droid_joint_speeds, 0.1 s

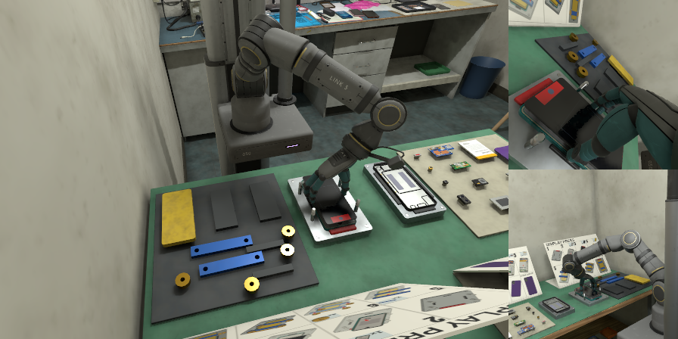R joints 9 43 49 85 -61 96 140, 497 84 839, 3 -3 -100, 0 -100 3, 66, tips 12 -2 104, 17 76 106, 3 77 105. Torso joints 419. Base. Camera 921 -167 1337, -74 14 -66, 22 97 -4

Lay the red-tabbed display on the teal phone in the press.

[-0.01, 0.00, -0.01, 0.01, 0.00, -0.02, 0.01, 0.36, -0.002, -0.015, 0.000, 0.002, 0.014, -0.002, 0.000, 0.000, 0.000, 0.000, 0.000, 0.000, 0.00]
